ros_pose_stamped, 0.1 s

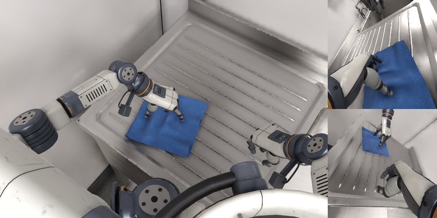R 215 -453 83, -1 -1 -100, 88 48 -1, 14, tips 15 26 124, 15 67 126, 6 43 74, -10 40 66, -21 39 59. L 407 -230 14, -1 0 -100, 23 97 0, 67, tips 14 11 123, 15 -97 126, 6 -43 74, -10 -40 66, -22 -39 59. Camera -58 -207 846, 51 -2 -86, -13 -99 -5
right_pose: {position: {x: 0.2153, y: -0.4529, z: 0.0834}, orientation: {x: -0.508, y: -0.861, z: 0.006, w: 0.001}}
right_gripper: {position: 0.0138}
right_thumb: {thumb_x: 0.0148, thumb_y: 0.0264, thumb_z: 0.1243}
right_index: {index_x: 0.0152, index_y: 0.0671, index_z: 0.1258}
right_middle: {middle_x: 0.0061, middle_y: 0.0432, middle_z: 0.0744}
right_ring: {ring_x: -0.0101, ring_y: 0.0399, ring_z: 0.0661}
right_little: {little_x: -0.0210, little_y: 0.0390, little_z: 0.0593}
left_pose: {position: {x: 0.4075, y: -0.2304, z: 0.0140}, orientation: {x: -0.118, y: -0.993, z: 0.001, w: 0.004}}
left_gripper: {position: 0.0667}
left_thumb: {thumb_x: 0.0145, thumb_y: 0.0113, thumb_z: 0.1233}
left_index: {index_x: 0.0153, index_y: -0.0974, index_z: 0.1259}
left_middle: {middle_x: 0.0061, middle_y: -0.0434, middle_z: 0.0740}
left_ring: {ring_x: -0.0103, ring_y: -0.0402, ring_z: 0.0664}
left_little: {little_x: -0.0217, little_y: -0.0388, little_z: 0.0595}

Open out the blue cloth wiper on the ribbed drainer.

right_pose: {position: {x: 0.2156, y: -0.4531, z: 0.0833}, orientation: {x: -0.508, y: -0.861, z: 0.006, w: 0.001}}
right_gripper: {position: 0.0141}
right_thumb: {thumb_x: 0.0147, thumb_y: 0.0261, thumb_z: 0.1247}
right_index: {index_x: 0.0151, index_y: 0.0672, index_z: 0.1258}
right_middle: {middle_x: 0.0059, middle_y: 0.0433, middle_z: 0.0748}
right_ring: {ring_x: -0.0102, ring_y: 0.0400, ring_z: 0.0658}
right_little: {little_x: -0.0206, little_y: 0.0390, little_z: 0.0591}
left_pose: {position: {x: 0.4079, y: -0.2283, z: 0.0103}, orientation: {x: -0.117, y: -0.993, z: -0.006, w: 0.004}}
left_gripper: {position: 0.0658}
left_thumb: {thumb_x: 0.0155, thumb_y: 0.0123, thumb_z: 0.1233}
left_index: {index_x: 0.0155, index_y: -0.0947, index_z: 0.1269}
left_middle: {middle_x: 0.0063, middle_y: -0.0433, middle_z: 0.0745}
left_ring: {ring_x: -0.0104, ring_y: -0.0403, ring_z: 0.0670}
left_little: {little_x: -0.0213, little_y: -0.0388, little_z: 0.0598}
